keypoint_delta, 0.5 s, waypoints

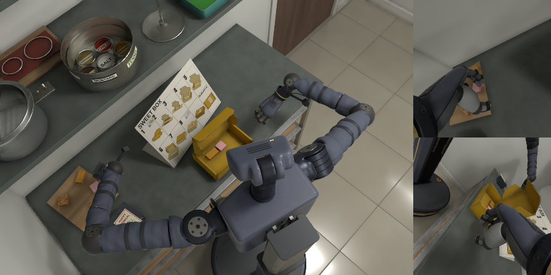R 147 1470 831, -24 97 9, -66 -9 -75, 27, tips 15 26 124, 21 68 125, 4 68 125, -13 68 121, -27 70 109. L -556 1469 578, 1 100 0, 90 -1 -44, 47, tips 15 -16 125, 24 -77 125, 6 -77 125, -10 -40 66, -21 -39 60. Base. Camera 2392, -8 89 45, 100 9 0

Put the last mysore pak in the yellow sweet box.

R500500500500500500500500500t500499500i500500500m500500500r500500500l500500500 L336535524508501513488500485t500501500i500500500r500500500l500500500
